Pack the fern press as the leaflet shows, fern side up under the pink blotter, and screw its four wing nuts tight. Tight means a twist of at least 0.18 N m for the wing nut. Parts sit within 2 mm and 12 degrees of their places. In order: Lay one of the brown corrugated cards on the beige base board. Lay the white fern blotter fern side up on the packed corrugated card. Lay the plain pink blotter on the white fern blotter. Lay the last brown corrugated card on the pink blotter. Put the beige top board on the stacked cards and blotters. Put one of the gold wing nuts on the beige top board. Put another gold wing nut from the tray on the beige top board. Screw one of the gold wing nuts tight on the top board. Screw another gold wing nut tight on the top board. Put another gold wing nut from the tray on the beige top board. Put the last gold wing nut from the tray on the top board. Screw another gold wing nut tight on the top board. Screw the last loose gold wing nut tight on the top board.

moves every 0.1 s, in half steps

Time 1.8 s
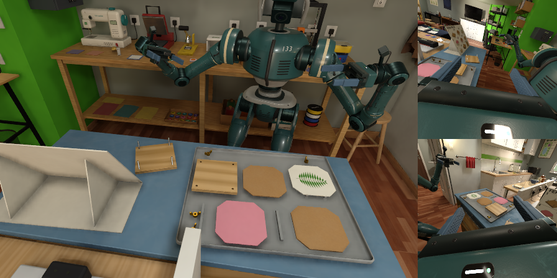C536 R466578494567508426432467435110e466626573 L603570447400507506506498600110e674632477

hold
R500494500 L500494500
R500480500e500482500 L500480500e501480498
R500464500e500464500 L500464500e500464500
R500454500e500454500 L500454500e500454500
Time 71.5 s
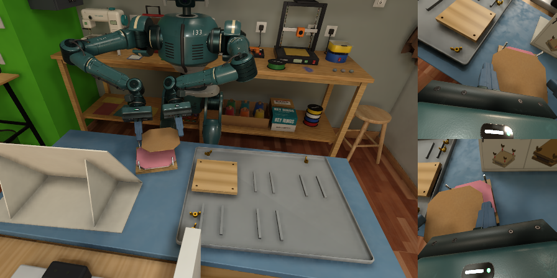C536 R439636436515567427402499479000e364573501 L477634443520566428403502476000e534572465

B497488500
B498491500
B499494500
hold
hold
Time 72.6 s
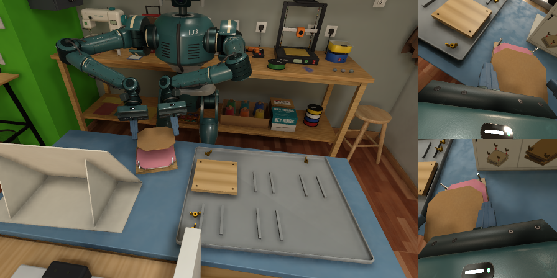C536 R435636437514567427402498479000e360573502 L473634444520566428403502475000e530572466

R520504480512494501500 L486504474512502509500
R520508454524492504500 L488512451523500514500
R523506444524492504500 L490514442523500516500
R522506456518494501500 L492512452517502513500
R522504471511494499500e528486478 L491506464
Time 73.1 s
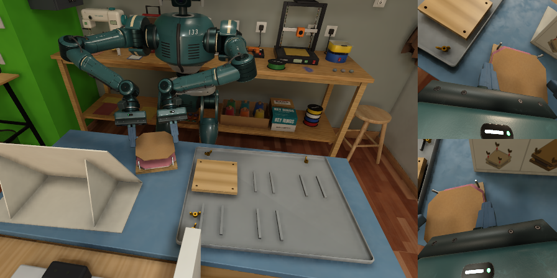C536 R436638427512578438403496477000e367569496 L473637434517577439404500474000e536573466

R522502481e521492485 L490504475
R521500489 L490500483
R520500493499496496500 L491496487
R519506499493496494500 L489502493493502504500
R518508503487496493500 L488506497485502502500
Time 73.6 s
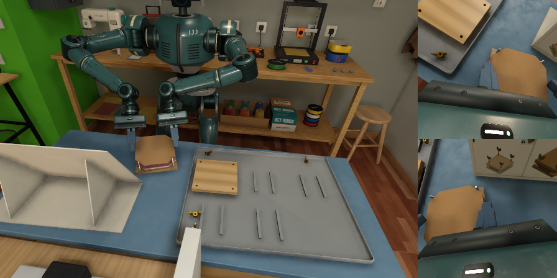C536 R436639423512578438403495476000e370568494 L474639430517577439404500473000e536574466

R517510506484496492500 L485508500482504499500
R516510508484496492500 L485506502482504499500
R518510509484496492500 L485506502482504499500
R518510509484494490500 L487506503481504501500
R519506507490494491500
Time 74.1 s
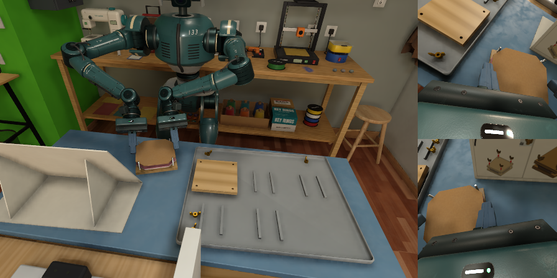C536 R436642423513568428403495477000e367576496 L474641430519568429404500474000e533576466

hold
hold
hold
R519508507 L485506500
R519516507e507508496 L485512500
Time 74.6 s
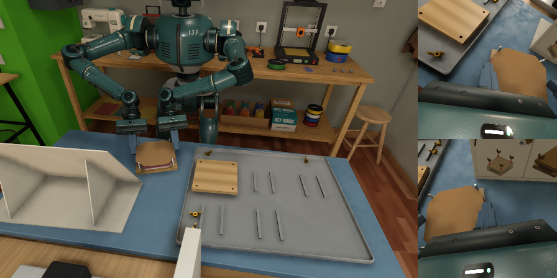C536 R436643423515565426403496477000e367578497 L474643431519566427404499474000e532577466

R519518507e507508496 L485512500
R519510505 L486508498
R519506507
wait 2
R519500507
R517500506 L487498501
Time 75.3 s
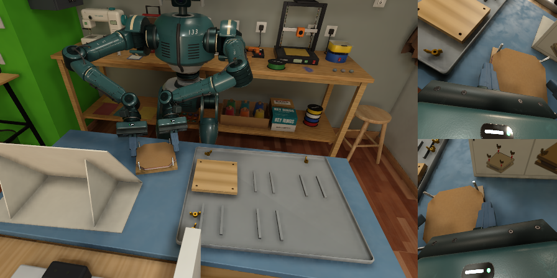C536 R436645423515565426403496477000e367579497 L474644430520566427404499474000e532579466

R509498504 L495498503
R499498502 L505498505
R494498498 L511498505
R488498497 L514498504e515488500
R488496497 L512496503
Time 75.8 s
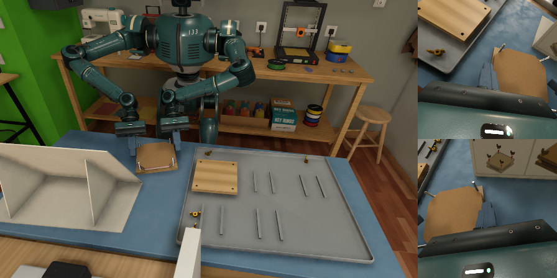C536 R435645423517565426403498475000e366578498 L476644432517566426403497475000e535578467

R492492498 L508492502
R495484503 L503484505
R498472506 L499472504
R502464509500506500500e498478499 L500462500498504499500
R504458509500512500500e503476495 L504460493501512498500
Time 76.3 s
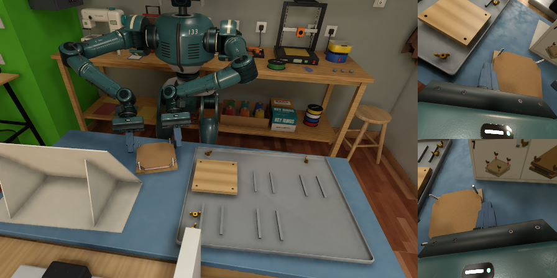C536 R434640424516565426403498476000e364575499 L476639432516565426403497476000e536574466

R511464505501522498500e519488484 L511468474501522498500
R516476500501530498500e532496473 L517478459502530499500
R521484499502534499500 L519484449502534499500
R521484499502536499500 L519488449502536499500
R521480499501538498500 L517482449501536498500e561472518
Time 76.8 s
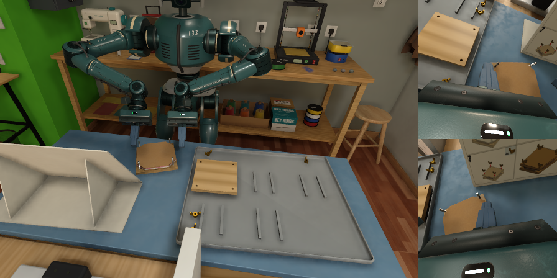C536 R438633424498566425400499502000e372573492 L480633422498566425400499502000e550567469

R520484501501536498500 L519486451501536498500e555472520
R519482499500536500500 L521486450500536500500
R518486501500536500500 L521488452502536501500
R516482500501530498500 L516484461502530501500
R512492501501520498500 L511490474501520498500
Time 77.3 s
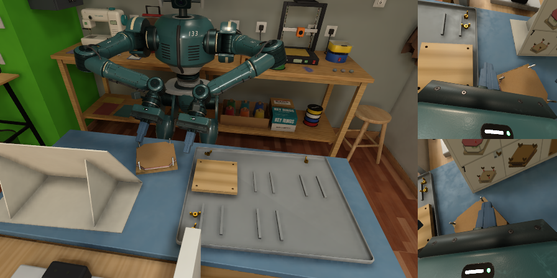C536 R443629425476567429405500532000e386575485 L485629410476567430405499532000e562562474

R504496499500510500500 L504496486501510498500
R502498501500504500500 L502498494500504500500
hold
hold
B500500501
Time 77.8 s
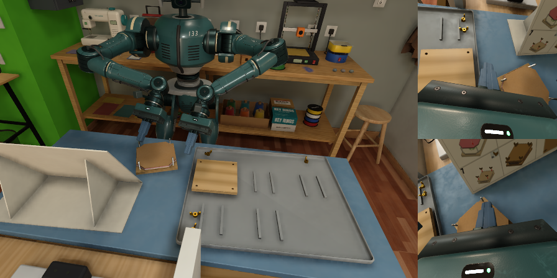C536 R443628425473567431407500537000e388575484 L486628408473567431407500537000e563561474

B500502510
B499505526
B498508544
B497510558
B496512565
